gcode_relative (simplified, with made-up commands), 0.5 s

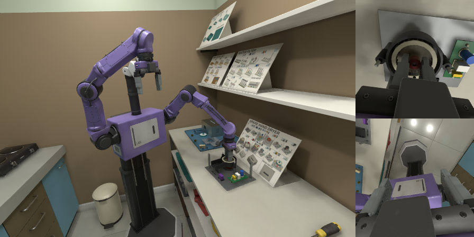R 351 -75 598, 0 0 -100, 0 -100 0, 94. L 507 364 86, 0 0 -100, 88 -47 0, 24. Base. Camera 975 -497 682, -70 65 -30, 70 71 -8

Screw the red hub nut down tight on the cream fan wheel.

T2 G91 G1 X0.0 Y0.7 Z-2.2 A0.1 B-0.2 C-56.7 S14.5
